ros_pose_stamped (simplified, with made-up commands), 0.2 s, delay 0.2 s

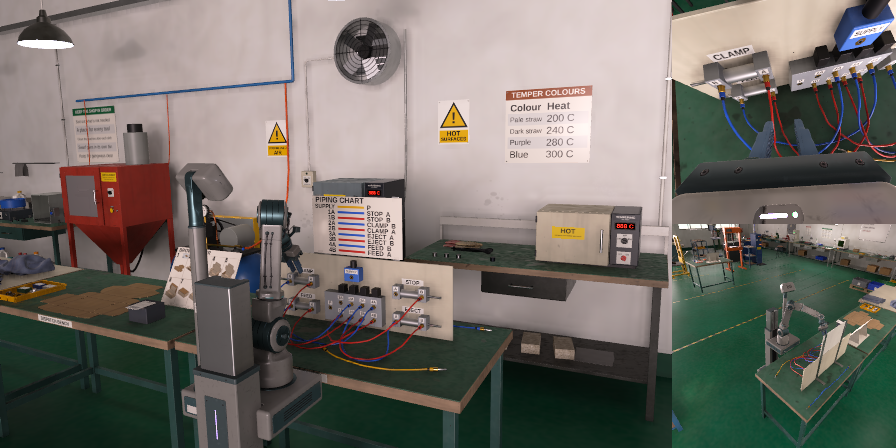R 524 199 1091, 50 -7 -86, -14 -99 0, 29. Base. Camera -1316 -1062 1625, 85 50 -16, 50 -87 -3
pose: {position: {x: 0.5243, y: 0.1992, z: 1.0910}, orientation: {x: 0.963, y: -0.069, z: 0.261, w: 0.019}}
gripper: {position: 0.0294}
base: {forward: 0.0000, left: 0.0000, turn_left: 0.000}

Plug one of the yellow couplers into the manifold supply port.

pose: {position: {x: 0.5040, y: 0.1030, z: 1.0964}, orientation: {x: 0.958, y: -0.122, z: 0.257, w: 0.033}}
gripper: {position: 0.0283}
